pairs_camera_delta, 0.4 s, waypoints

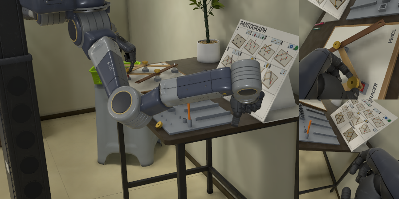R 232 52 1323, -2 80 59, 32 -56 77, 16, tips 18 25 107, 17 68 108, 6 43 74, -10 40 66, -22 39 60. L -97 -135 2126, 7 94 33, -93 -6 36, 11, tips 16 -29 124, 16 -64 126, 6 -44 70, -10 -42 62, -21 -40 56. Base. Camera 629, -6 -94 -33

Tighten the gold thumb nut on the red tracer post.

R: position x=+0 y=+0 z=+0 grip=+1 thumb thumb_x=+0 thumb_y=+0 thumb_z=+0 index index_x=+0 index_y=+0 index_z=+0 middle middle_x=+0 middle_y=+0 middle_z=+0 ring ring_x=+0 ring_y=+0 ring_z=-1 little little_x=+0 little_y=+1 little_z=+0 | L: position x=+0 y=+0 z=+0 grip=-11 thumb thumb_x=-5 thumb_y=-12 thumb_z=-2 index index_x=+4 index_y=+12 index_z=-3 middle middle_x=+0 middle_y=+0 middle_z=+0 ring ring_x=+0 ring_y=+0 ring_z=+0 little little_x=+0 little_y=+0 little_z=+0 | base forward=+0 left=+0 turn_left=+0.0
